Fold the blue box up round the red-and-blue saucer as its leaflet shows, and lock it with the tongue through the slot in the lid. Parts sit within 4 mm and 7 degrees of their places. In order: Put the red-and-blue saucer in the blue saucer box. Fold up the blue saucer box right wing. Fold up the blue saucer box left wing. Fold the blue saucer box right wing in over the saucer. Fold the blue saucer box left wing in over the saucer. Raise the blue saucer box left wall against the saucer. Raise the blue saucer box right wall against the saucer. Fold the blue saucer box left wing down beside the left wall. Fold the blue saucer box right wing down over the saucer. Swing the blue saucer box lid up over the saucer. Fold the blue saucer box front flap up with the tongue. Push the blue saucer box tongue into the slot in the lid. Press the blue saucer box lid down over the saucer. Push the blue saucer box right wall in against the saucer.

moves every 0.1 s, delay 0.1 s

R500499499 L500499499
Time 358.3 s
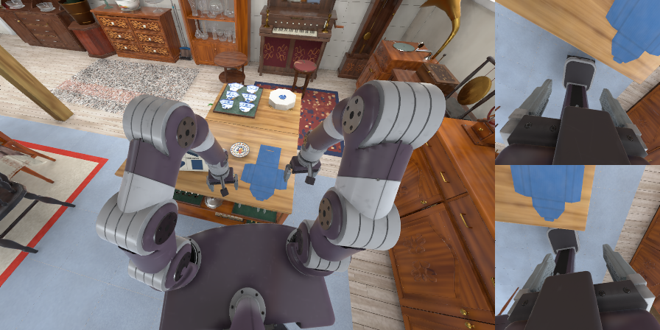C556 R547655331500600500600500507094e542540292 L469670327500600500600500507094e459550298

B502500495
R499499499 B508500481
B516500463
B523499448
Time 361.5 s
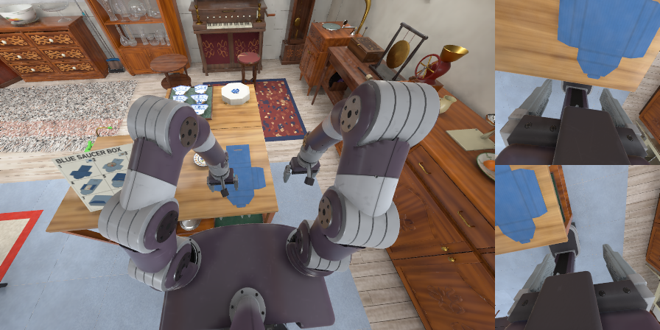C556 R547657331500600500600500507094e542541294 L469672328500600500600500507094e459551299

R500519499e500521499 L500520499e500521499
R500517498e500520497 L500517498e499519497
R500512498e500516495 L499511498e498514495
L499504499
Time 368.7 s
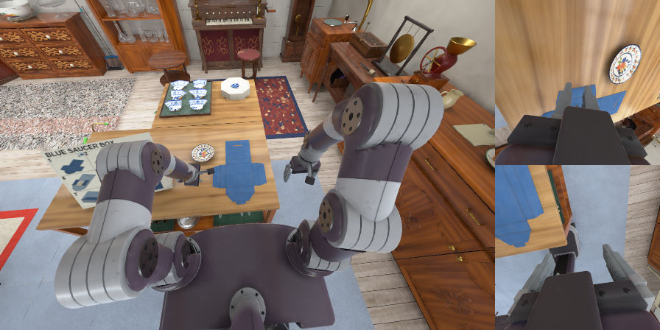C557 R547656331500600500600500507094e542541292 L433682346496592538506462592024e440568290

L468501493497493516500e502502502
L463497501503491517500e501503505
L465494509508492516500e500504505
L471490515513494513500e500505504
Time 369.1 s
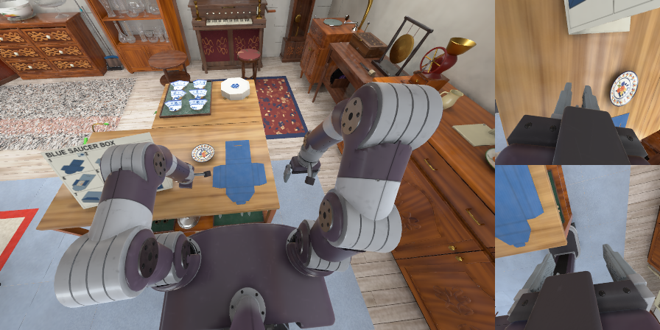C556 R547656331500600500600500507094e542541292 L419682346472588538504461592024e440570291

L479486522517495510500e499505504
L488483526520498506500e500505503
L498482529522501502500e499505503
L507483529522503498500e499506502
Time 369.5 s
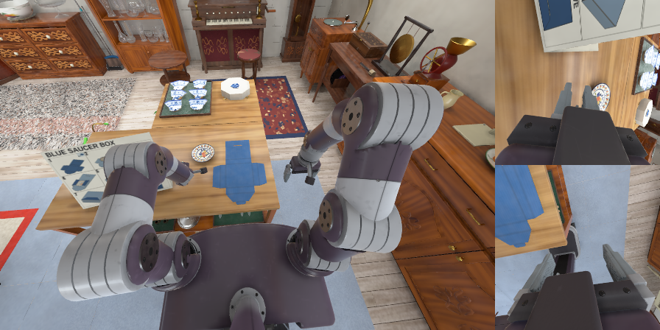C556 R547656331500600500600500507094e542541292 L414676356463573558505439579024e439571293

L515483528521505494500e499505502
L520485524518507491500
L523487519516508489500e498504501
L524489515513508489500
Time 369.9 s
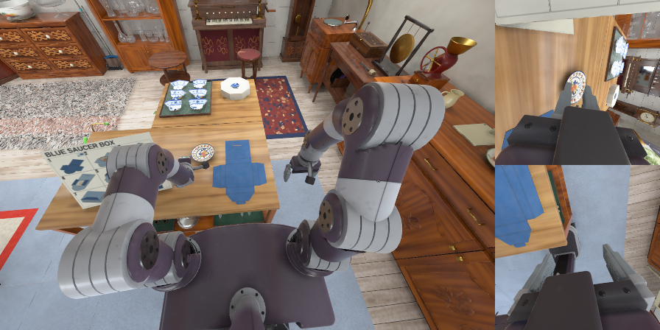C556 R547655331500600500600500507094e542541292 L421670367476558578503420560024e439573293

L523491511510508489500
L520493507508507491500
L515495503506505493500
L509497501503503495500
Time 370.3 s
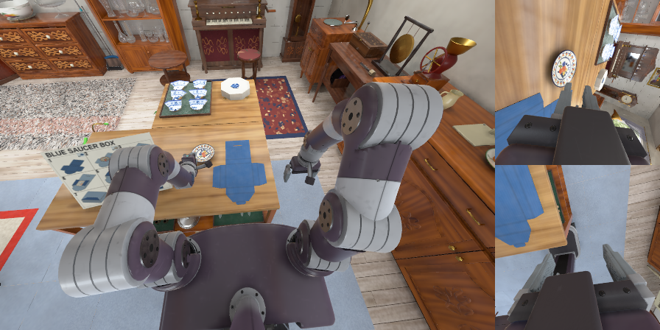C556 R547656331500600500600500507094e542541292 L429667370491551586497414551024e439575293

L504498500
hold
hold
L500511503
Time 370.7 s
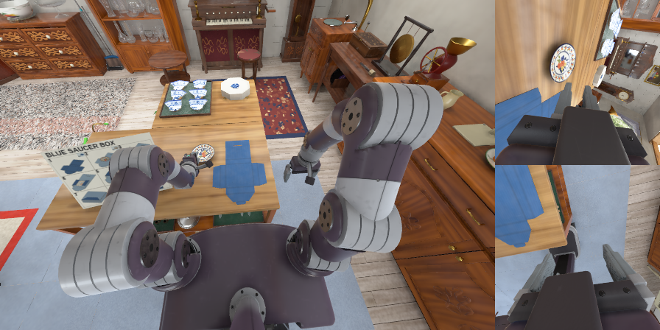C556 R547656331500600500600500507094e542541292 L430667371493550586496414550024e439575293

L500522507
L499528508
L498528508
L499527507
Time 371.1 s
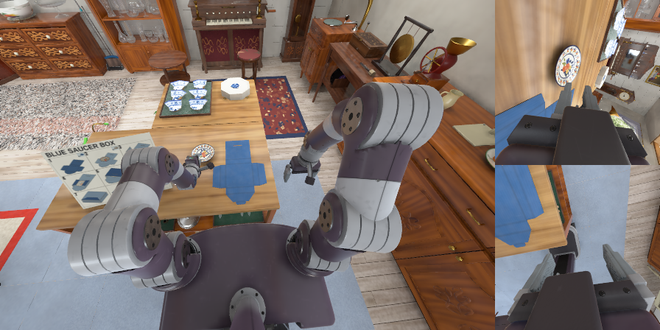C557 R547656331500600500600500507094e542541292 L430677374493550586496414550024e438584299

L499527505
L499527505
L499526506
L499520505
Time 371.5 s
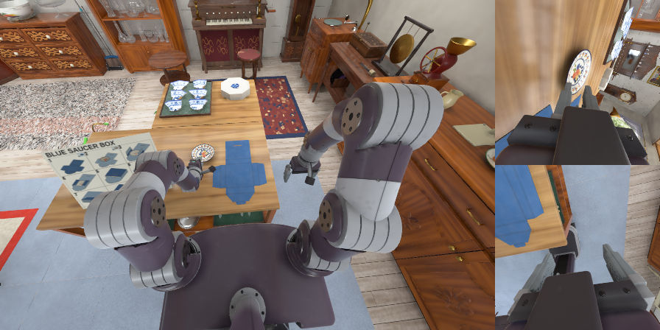C556 R547656331500600500600500507094e542541292 L430689377493550586496413550024e437595305

L499514504
L500510503
L500508502
hold
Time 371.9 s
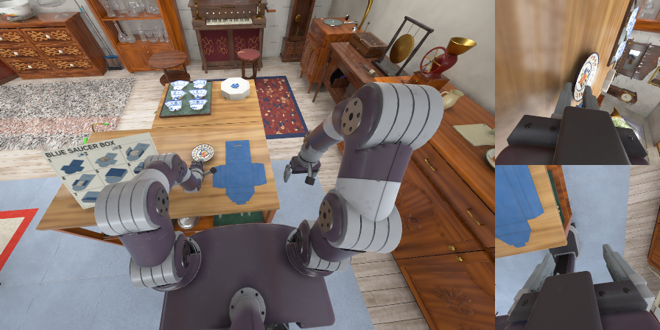C556 R547656331500600500600500507094e542541292 L430694379493550586496414550024e437600307

L500501500
hold
hold
L500500502
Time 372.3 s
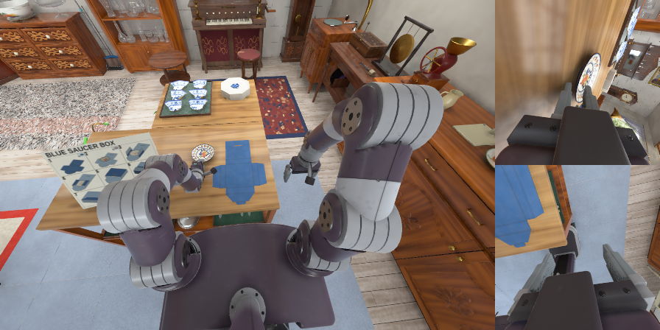C557 R547656331500600500600500507094e542541292 L430695379493550586496413550024e437600307

L500502505
L500501506
L500500506
L500499508
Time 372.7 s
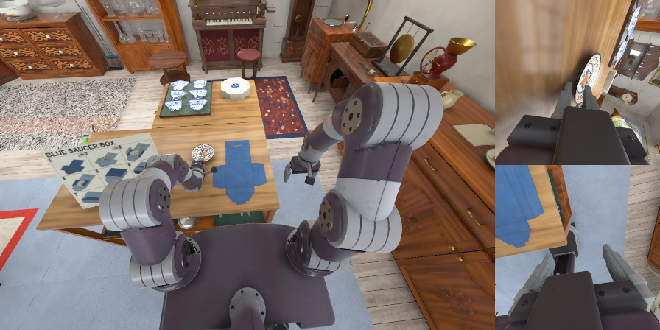C556 R547656331500600500600500507094e542541292 L430695382493550586496414550023e437601309

L499499508
L499499505
hold
hold
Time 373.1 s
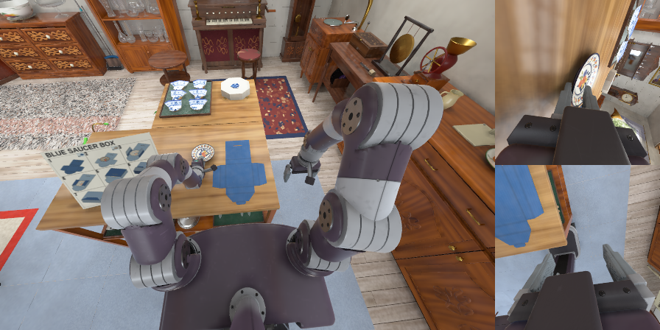C557 R547656331500600500600500507094e542541292 L429695384493550586496414550024e437602309

hold
L500499501
L500500503500500500492
L500500503
hold
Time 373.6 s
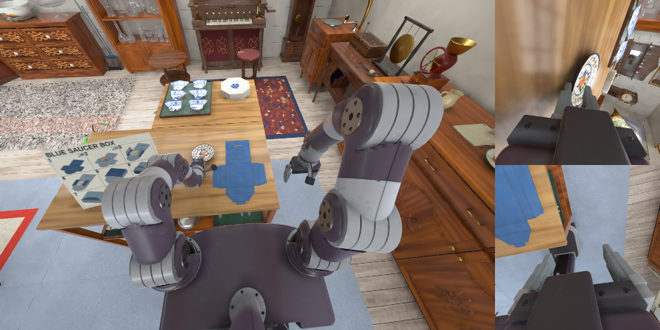C556 R547656331500600500600500507094e542541292 L429695385493550586496414550016e437602310

hold
L500498499500500500493
hold
hold
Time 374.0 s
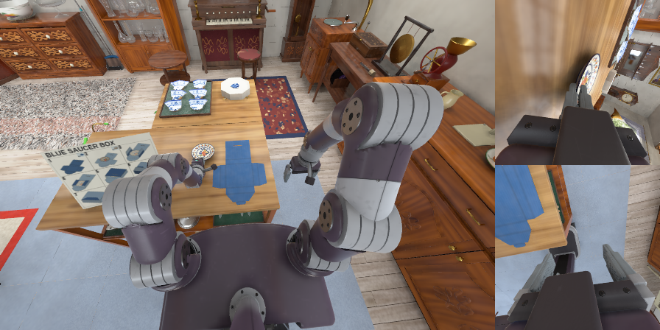C557 R547656331500600500600500507094e542541292 L429695385493550586496414550008e437602309

L500499499501500500492
hold
hold
hold
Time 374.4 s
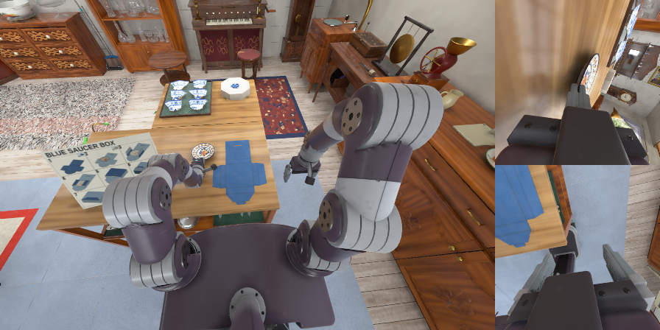C557 R547656331500600500600500507094e542541292 L429695385493549587496413549003e437603309

L500500499499500500500
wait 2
L500496498
L500493498
L501490498
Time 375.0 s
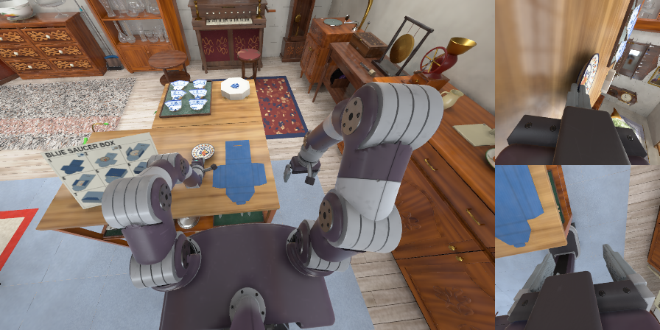C557 R547656331500600500600500507094e542541292 L429694385493550586496414550003e437601309

L502488499
L502488498
L501488498
L501490498
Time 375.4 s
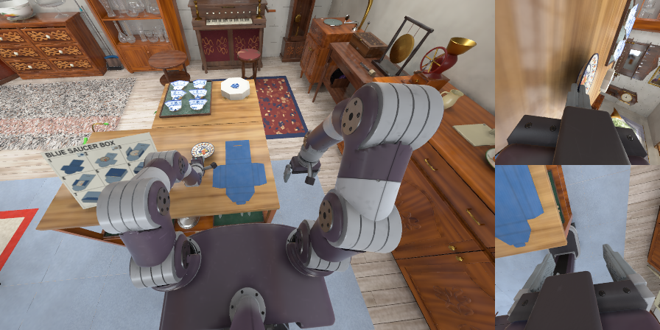C557 R547656331500600500600500507094e542541292 L430690384493550586496414550003e437597308

L501491498
L500494499
L500497499
hold
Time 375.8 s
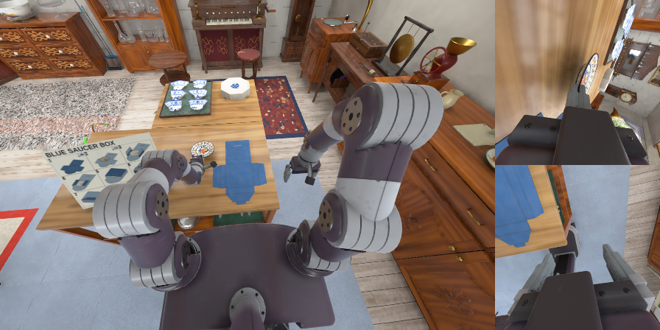C557 R547656331500600500600500507094e542541292 L430688384493550586496414550003e438595307

hold
R497500504500494500500 L509498493
R494501509500488500500 L518498487501500500500
R494502511500484500500 L522498485
R494502511500484500500 L522498486
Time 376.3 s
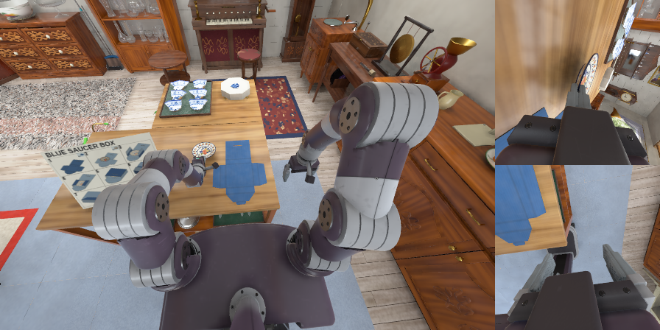C557 R545656334500600499598500518094e542542294 L435688381493550586496413550003e442594306

R493501511500485500500 L521497486501501500500
R493500511501485500500 L521498484
R493500510501485500500 L521498483501500500500
R492500510501484501500e498502503 L522497484e517496501
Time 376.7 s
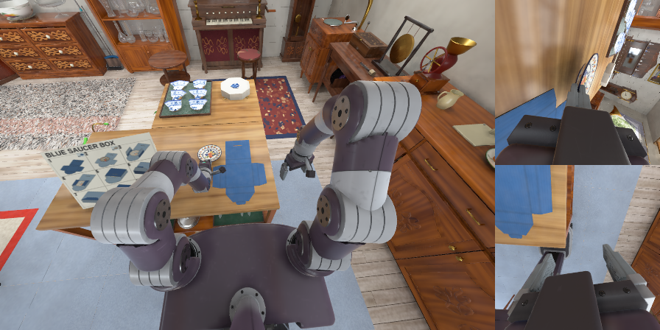C557 R543657339501600500592500540094e540544298 L444687375493550587496413549003e448592303

R493500510500484501500 L522497486
R494501510500485500500 L521498487
R494501511500485500500 L521498486501501500500
R494501510501485500500 L520498484
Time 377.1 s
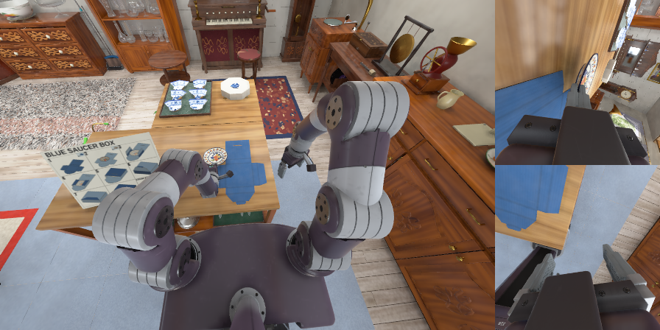C557 R540657343500600499580500560094e539545301 L453686369493549587496413549003e455590303

R493501510501485500500 L521500484
R493500511501485500500 L521502485501500500500
R493500512500485500500 L521504485
R494501512500485500500 L521504485
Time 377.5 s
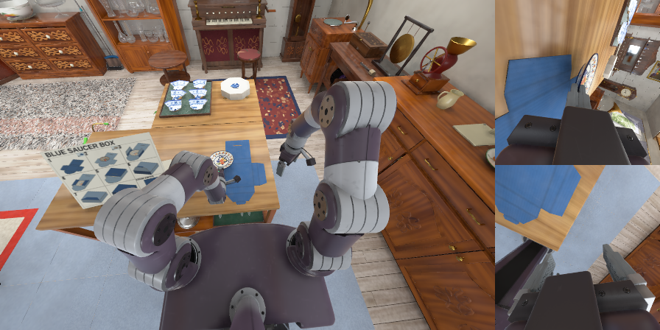C556 R537658348500600500565500576094e538547304 L461687363493548587496413548003e462591300

R493501511500485500500 L522504485
R493501510501484500500 L523503485
R493501510501484501500 L524503485
R493500510501485501500 L523504485
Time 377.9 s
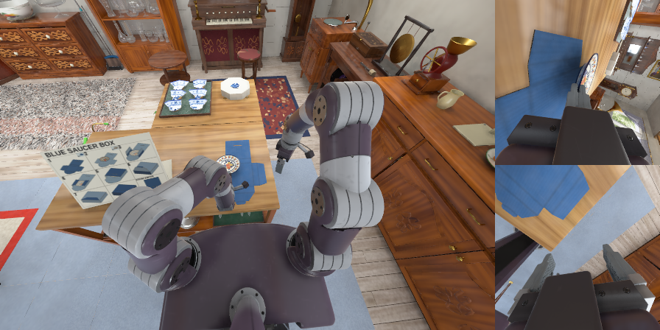C557 R534659353500600500546500589094e536550307 L471689356493548587496413548003e471593296

R492500510500485500500 L522504485
R492500510500485500500 L522503485
R492500510501485500500 L521502485
R492500509501485500500 L520501486
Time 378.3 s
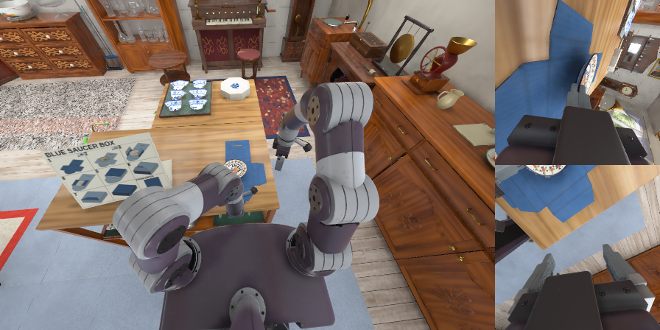C557 R531659358500600500525500597094e535552310 L480691350493548587496412548003e479594291

R492500510500485500500 L513501491
R493501510500485500500
R493502512501485500500
R492502511501486500500
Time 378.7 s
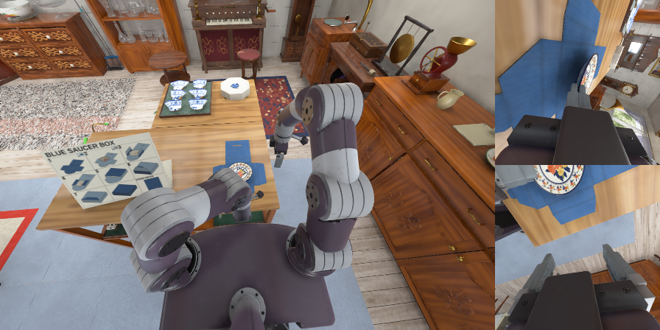C556 R528660363500600500503500600094e533554314 L484691348493549587496413548003e481595290

R494501506500491500500
hold
hold
hold
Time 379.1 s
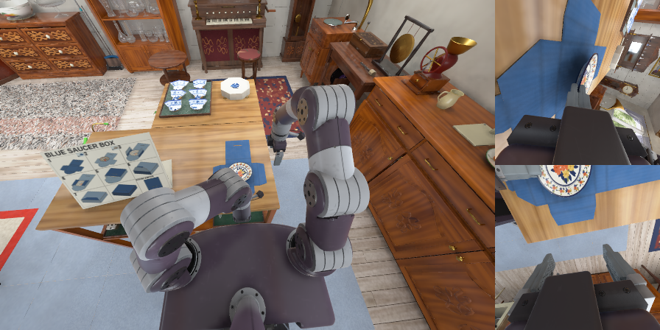C557 R527660365500600500492500600094e532555315 L484691348493549587496413548003e481595290

hold
hold
R499498499 L499498500
hold
R500498498
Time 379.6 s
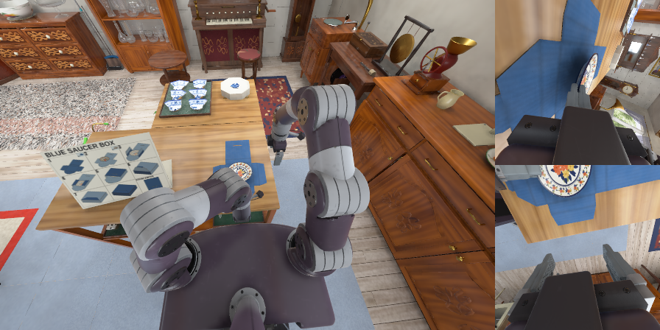C557 R527660365500600500493500600094e532555315 L484691348493549587496413548003e481595290

hold
hold
R499499499 L499501499
L499503500
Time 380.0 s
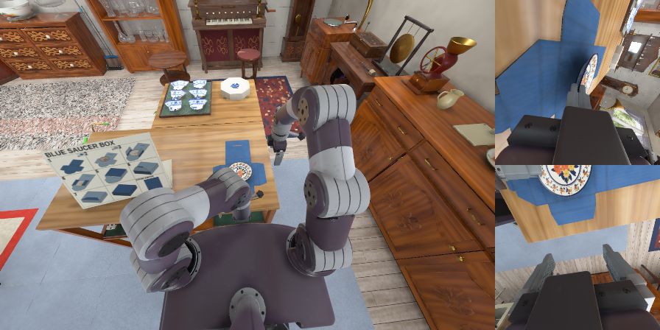C557 R527660365500600500493500600094e532555315 L484691348493549587496413548003e481595290

L499503500
L500503499
L499503498
L499503499
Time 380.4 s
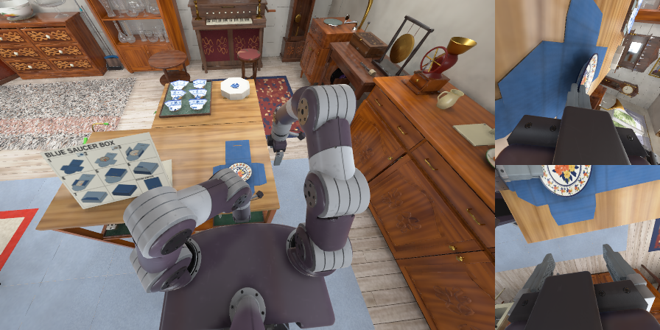C557 R527660365500600500493500600094e532555315 L484693348493548587496413548003e482597290

hold
L500500499
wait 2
L499500499
L499502499500500500514
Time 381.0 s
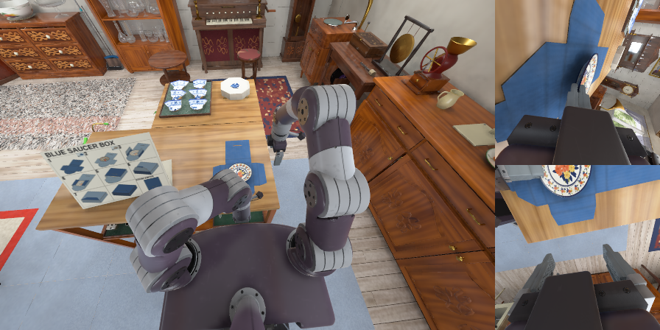C557 R527660365500600500493500600094e532555315 L484694348493549587496413548003e482598290

L499502499500500500505
L500500500500500500495
hold
L499499499
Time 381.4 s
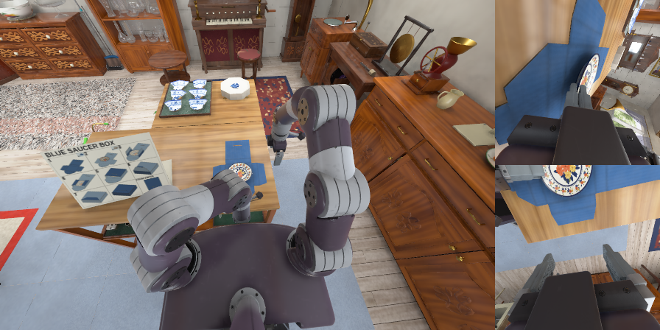C557 R527660365500600500493500600094e532555315 L484695348493549587496413548011e482598291

hold
L499499499500500500506
L500499499
L500499499500500500508
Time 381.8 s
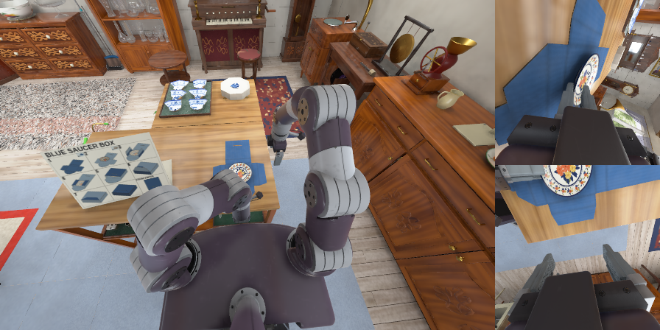C557 R527660365500600500493500600094e532555315 L484694348493549587496413548017e482598291

hold
hold
hold
L500500499500500500491
hold
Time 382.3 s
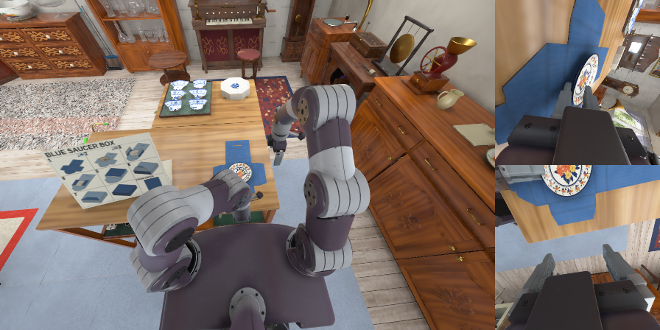C556 R527660365500600500493500600094e532555315 L484694348493548587496413548023e482598291

hold
hold
L499499499500500500493
L499498499
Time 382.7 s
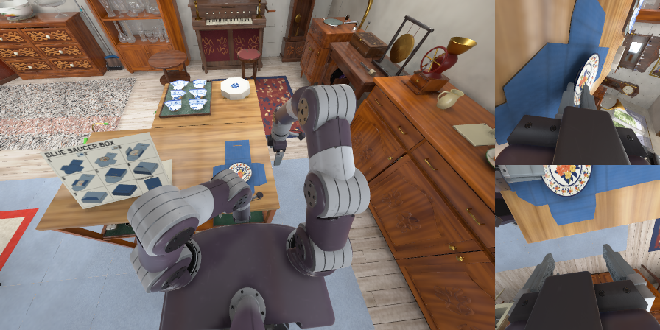C557 R527660365500600500493500600094e532555315 L484695348493549587497413549008e482598291

L499498499500500500492
hold
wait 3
L500498499
L499497498
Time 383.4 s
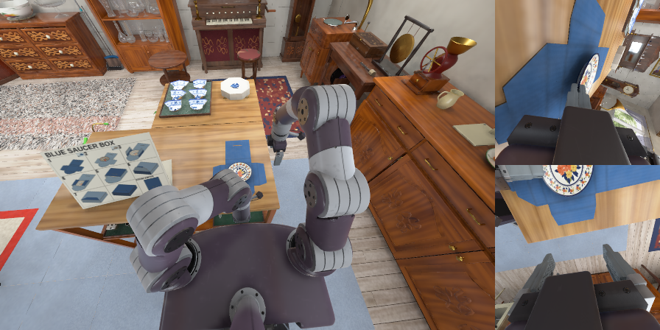C557 R527660365500600500493500600094e532555315 L484694348493549587497413549003e482598291

L499498497
L498499497
hold
L499499498
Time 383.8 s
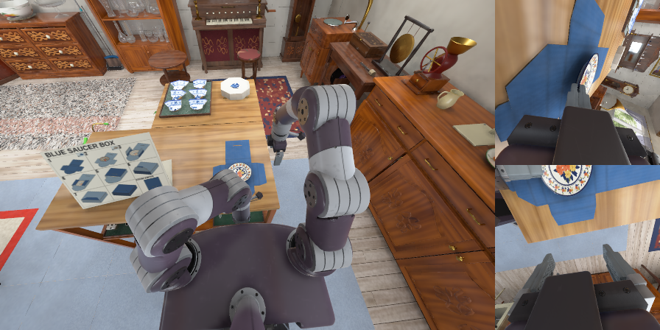C557 R527660365500600500493500600094e532555315 L484694347493549587497413549003e481597290

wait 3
L499499498
L499498496
L499499496
L499501498501500499515
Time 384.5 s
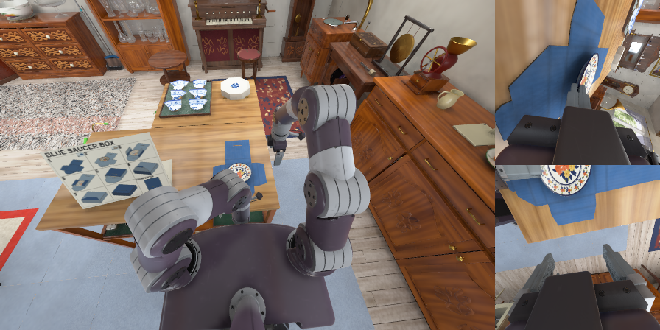C557 R527660365500600500493500600094e532555315 L483694346493549587497413549003e482597290

L499501499501500500505
L499500499500500500496
hold
hold
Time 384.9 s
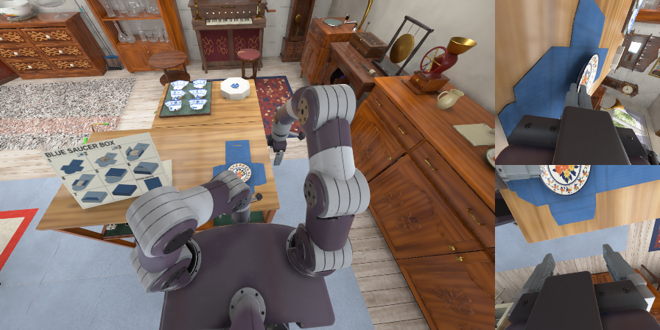C557 R527660365500600500493500600094e532555315 L483694346493548587496413548011e482598290

hold
L500499499500500500506
hold
L500499499500500500506
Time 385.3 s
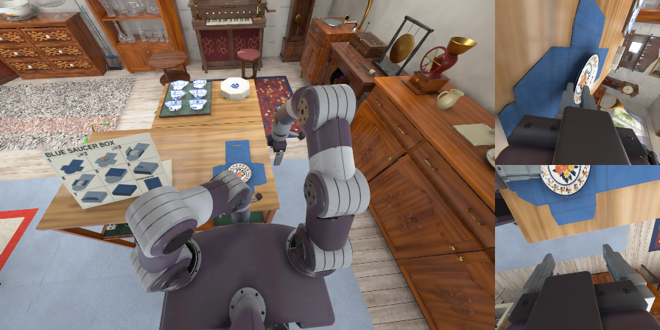C557 R527660365500600500493500600094e532555315 L483694346493549587496413548017e482598290

hold
hold
hold
L498499497
L498498494
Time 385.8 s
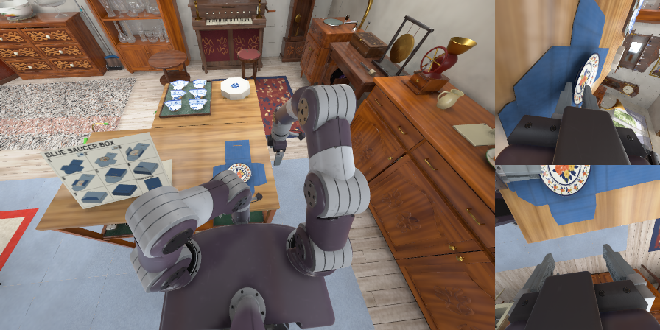C557 R527660365500600500493500600094e532555315 L483694346493549587496413549023e482598290

L498498491500500500505
L497497490500500500506
Re500501500 L492492492498500500500e498488501
L486485494496500499504
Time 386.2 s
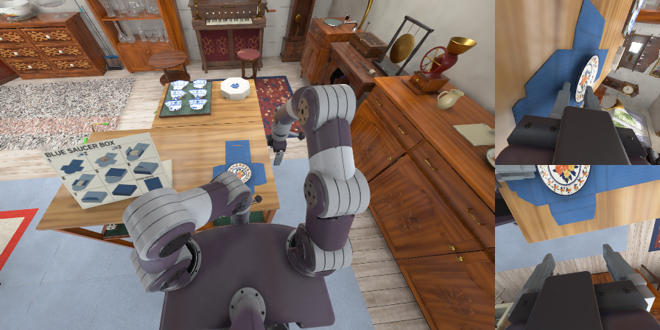C556 R527660365500600500493500600094e532555315 L482693343493550586497413550029e482595288

L484481495494500499500
L484481494494500499505
L482479497494501499500
L479476500494502498504
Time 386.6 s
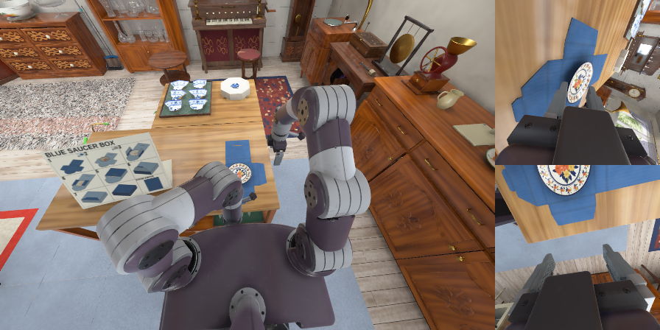C556 R527660365500600500493500600094e532555315 L475685341495557582496418557038e474583289

L476475501494503497500
L475475500494504497505
Re500501500 L476475500494504497500e468466501
Re500502500 L479476500494503497500e474468504
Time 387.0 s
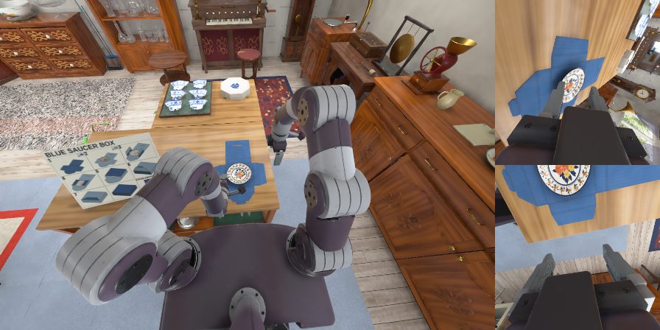C556 R527660365500600500493500600094e533556315 L465675341503564576495424565047e460569288

L487484500
L495494500499500499500
hold
hold
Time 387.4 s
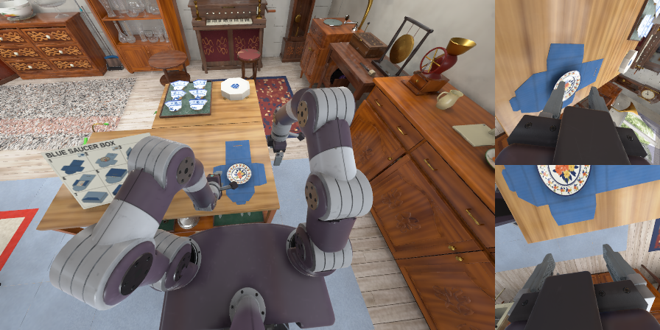C556 R527661365500600500493500600094e533556314 L462671341505567574495426567047e456564288

hold
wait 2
L500500500499502502500
L500501502498505505500
L500502504497508509500
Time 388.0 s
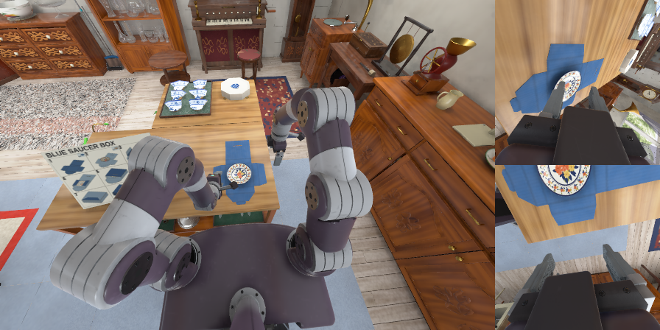C556 R527661365500600500493500600094e533556314 L462672342505568573499427568047e456564289

L500503506497512513500
L500505507495516516500
L500506508494519518500
L499506509493523521500
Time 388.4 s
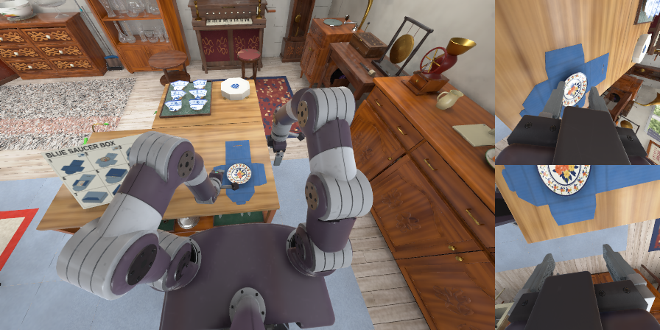C556 R527661365500600500493500600094e533556314 L462674345505574567530435570047e455564292

L498506510492527523500
L497506510491531524500
L496506511491534524500
L494506511490537524500
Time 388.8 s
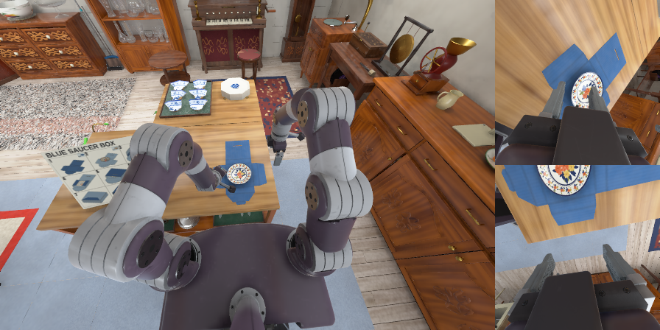C557 R527661365500600500493500600094e533556314 L461677350505583556576461552047e454563297

L492505511490540524500
L491504511490542523500
L489503510489544522500
L487502509489545520500
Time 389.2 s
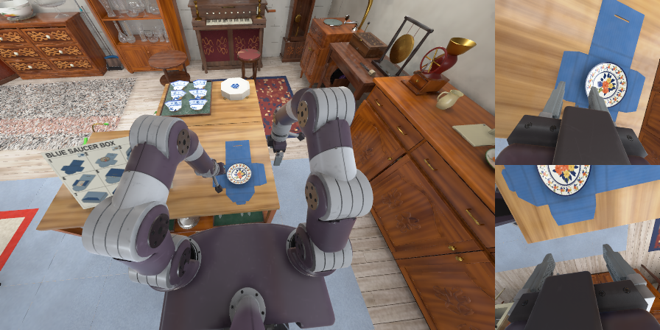C557 R527661365500600500493500600094e533556314 L457679354504592539600495500047e451563304

L485501507489545518500
L483500506490544515500
L482499505490543512500
L483499504490542510500
